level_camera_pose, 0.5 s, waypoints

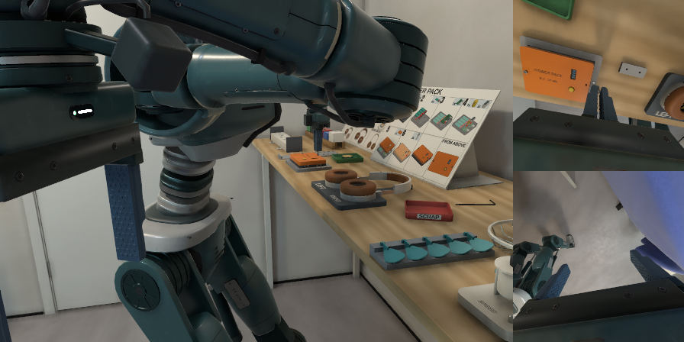R -118 125 226, 0 100 0, -28 0 -96, 110. L 197 267 1351, 0 100 0, 18 0 -98, 6. Base. Camera 1200, -1 24 97, 100 4 0
R470531307500600500472500404110 L549567588500600500518500402006 B500500500

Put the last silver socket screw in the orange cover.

L545570594500600500518500402005
